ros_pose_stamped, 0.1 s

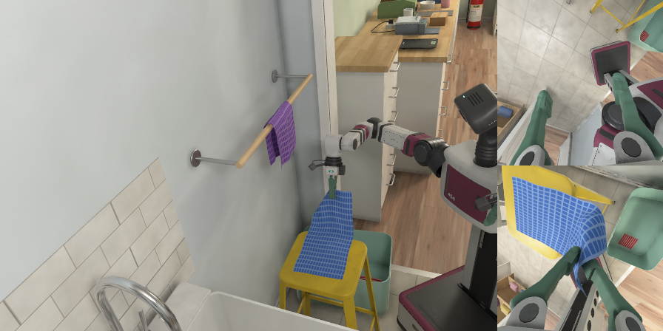R 408 -352 767, 25 31 -92, -59 -70 -40, 2. L 270 288 1012, 0 0 -100, 0 -100 0, 100. Camera 1024 827 1799, -21 -82 -54, -93 34 -15
right_pose: {position: {x: 0.4081, y: -0.3519, z: 0.7670}, orientation: {x: -0.920, y: 0.335, z: -0.066, w: 0.192}}
right_gripper: {position: 0.0019}
left_pose: {position: {x: 0.2695, y: 0.2884, z: 1.0124}, orientation: {x: 1.000, y: 0.000, z: 0.001, w: 0.001}}
left_gripper: {position: 0.1000}

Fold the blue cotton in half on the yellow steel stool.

right_pose: {position: {x: 0.4245, y: -0.3328, z: 0.7807}, orientation: {x: -0.916, y: 0.334, z: -0.072, w: 0.213}}
right_gripper: {position: 0.0000}
left_pose: {position: {x: 0.2699, y: 0.2882, z: 1.0124}, orientation: {x: 1.000, y: 0.000, z: 0.001, w: 0.001}}
